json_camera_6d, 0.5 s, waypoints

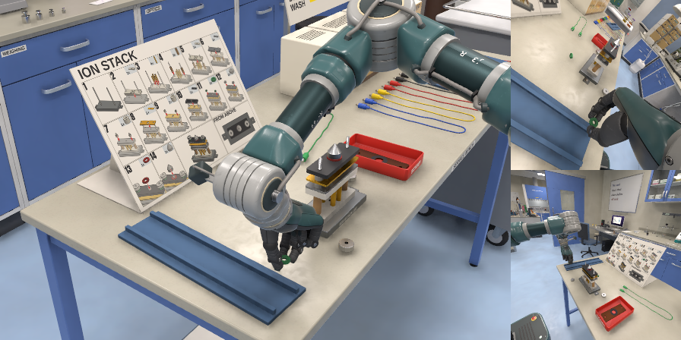R 44 137 904, 1 86 52, 59 -43 69, 12, tips 15 32 124, 24 58 125, 6 60 125, -10 42 57, -22 42 51. Base. Camera 636, 0 -87 -50
{"arm": {"position": [0.044, 0.137, 0.904], "rotation": [-0.809, -0.296, 0.508, 0.588, -0.425, 0.688], "gripper": 0.012, "thumb": [0.015, 0.032, 0.124], "index": [0.024, 0.058, 0.125], "middle": [0.006, 0.060, 0.125], "ring": [-0.010, 0.042, 0.057], "little": [-0.022, 0.042, 0.051]}, "base": [0.000, 0.000, 0.000]}

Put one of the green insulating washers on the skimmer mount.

{"arm": {"position": [0.050, 0.048, 0.866], "rotation": [-0.933, -0.183, 0.309, 0.359, -0.494, 0.792], "gripper": 0.000, "thumb": [0.016, 0.041, 0.121], "index": [0.023, 0.053, 0.123], "middle": [0.006, 0.056, 0.124], "ring": [-0.011, 0.042, 0.057], "little": [-0.021, 0.041, 0.052]}, "base": [0.000, 0.000, 0.000]}
